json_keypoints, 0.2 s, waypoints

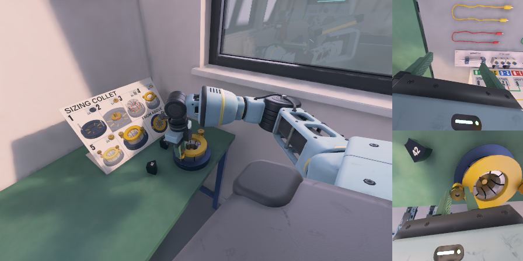R 507 -324 99, 0 0 -100, 35 -94 0, 31. L 408 581 306, 0 0 -100, 0 100 0, 110. Base. Head -45 38. Camera 158 -61 542, 56 -56 -62, -71 -71 0
{"right": {"points": [507.2, -323.8, 218.8, 498.0, -299.9, 98.8, 516.1, -347.7, 98.8]}, "left": {"points": [407.5, 580.6, 426.4, 407.5, 645.6, 306.5, 407.6, 515.6, 306.4]}, "base": [0.0, 0.0, 0.000], "head": [-0.785, 0.663]}

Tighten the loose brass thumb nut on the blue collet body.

{"right": {"points": [507.3, -324.0, 218.9, 507.9, -313.9, 98.9, 506.4, -334.0, 98.9]}}
